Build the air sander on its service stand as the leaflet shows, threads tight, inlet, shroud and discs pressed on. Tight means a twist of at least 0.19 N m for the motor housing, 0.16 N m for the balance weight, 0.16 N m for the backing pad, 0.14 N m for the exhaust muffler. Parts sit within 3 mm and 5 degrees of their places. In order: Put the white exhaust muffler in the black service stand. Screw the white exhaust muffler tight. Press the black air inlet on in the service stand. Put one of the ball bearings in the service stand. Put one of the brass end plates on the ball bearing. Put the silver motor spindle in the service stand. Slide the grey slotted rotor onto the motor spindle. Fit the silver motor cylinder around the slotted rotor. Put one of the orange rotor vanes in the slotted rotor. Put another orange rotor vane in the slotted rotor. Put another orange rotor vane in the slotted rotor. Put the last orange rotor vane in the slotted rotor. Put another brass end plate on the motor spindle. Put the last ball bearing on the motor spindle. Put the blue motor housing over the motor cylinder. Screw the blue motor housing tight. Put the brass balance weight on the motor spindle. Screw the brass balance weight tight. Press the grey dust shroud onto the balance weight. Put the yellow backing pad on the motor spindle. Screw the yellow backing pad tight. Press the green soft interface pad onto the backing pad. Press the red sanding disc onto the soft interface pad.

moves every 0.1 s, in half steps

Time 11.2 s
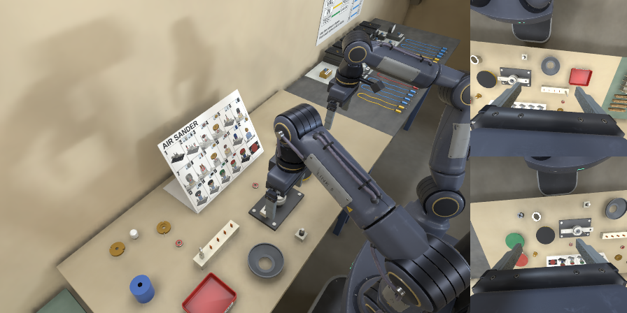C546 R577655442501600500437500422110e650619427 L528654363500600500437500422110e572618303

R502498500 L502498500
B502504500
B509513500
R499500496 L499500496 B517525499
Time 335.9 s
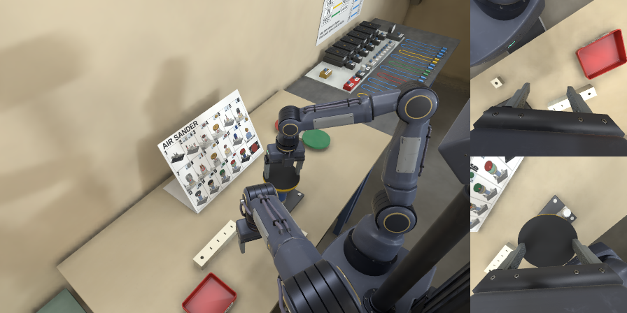C546 R537700422500600501600500505096e611619413 L513709361500600500404500472075e529618292

R500508500500614500500
R500508500500616500500
R500508502500614502500
R500508500500616502500
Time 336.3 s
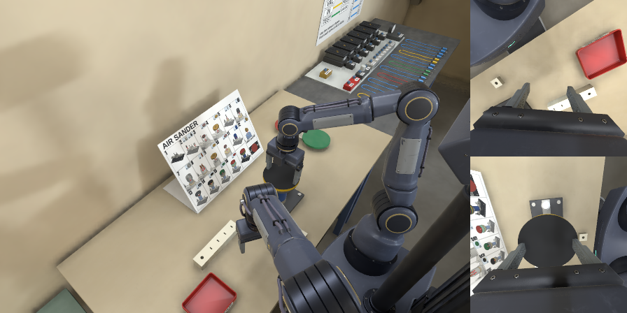C546 R537700422500600500569500428096e611618411 L513709361500600500404500472075e529618292

R500508500500616500500
R500508500500614500500
R500508500502614500500
R502508500502614500500
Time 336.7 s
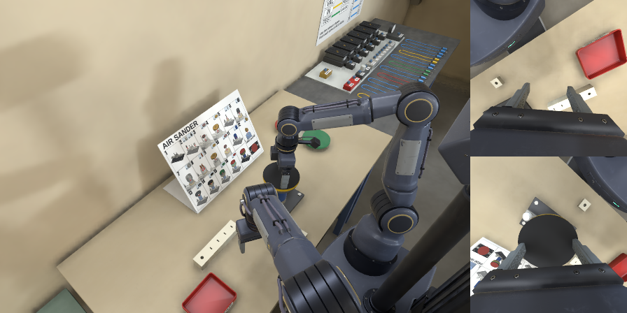C546 R536700422501600500493500400096e610617409 L513709361500600500404500472075e529618292

R502506502500612502500e496494482
R502508502500616502500
R502508500500616500500
R504508499500612500500
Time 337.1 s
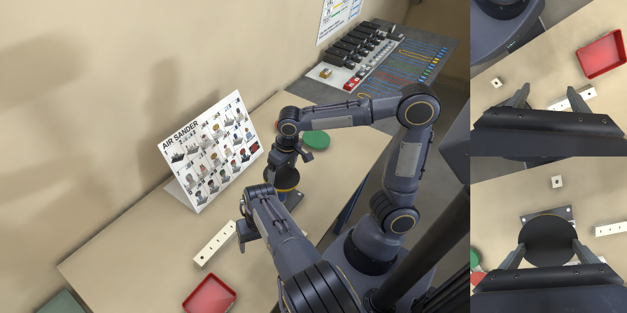C546 R536700422500600499427500432096e609616406 L513709361500600500404500472075e529618292

R502508500500612500500
R504508501500616500500
R504510501500612500500
R504510501500594500500
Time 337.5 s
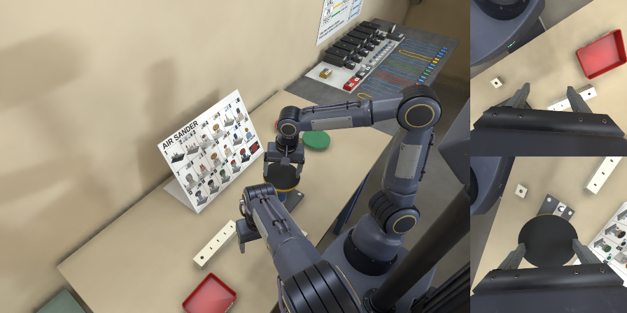C546 R536700423499600499401499517096e608616404 L513709361500600500404500472075e529618292

R504510501500580500500
R504508499500572498500
R504508499500572498500
R504508499500570500500
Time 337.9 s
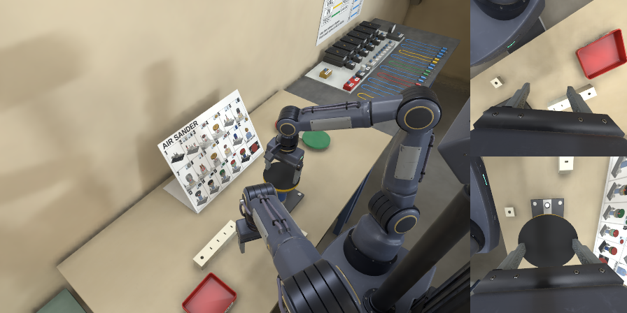C546 R537700423499600499424500565096e608615402 L513709361500600500404500472075e529618292

R504508499500572500500
R504508497500572500500
R502508498500570498500
R504508499500572500500
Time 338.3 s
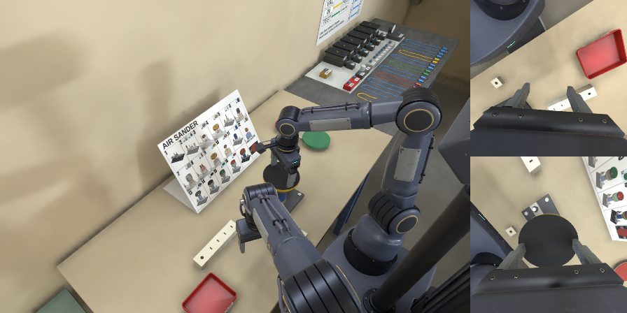C546 R537700423499600500465500594096e607615399 L513709361500600500404500472075e529618292

R502508500500568500500e490498482
R502508498500542500500
R500508498500518500500
hold
